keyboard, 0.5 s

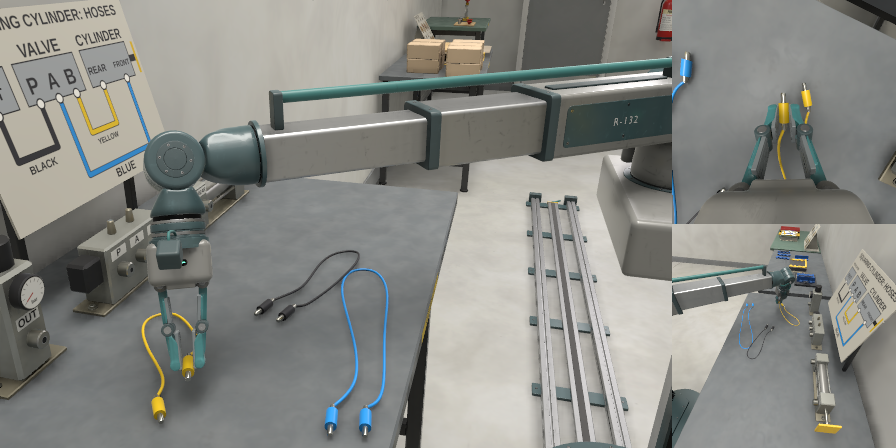R -174 430 608, 8 90 -43, -98 0 -19, 13. Camera 490, 0 39 92, 100 0 0

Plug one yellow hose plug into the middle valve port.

> a4 r21 w53 e20 x6
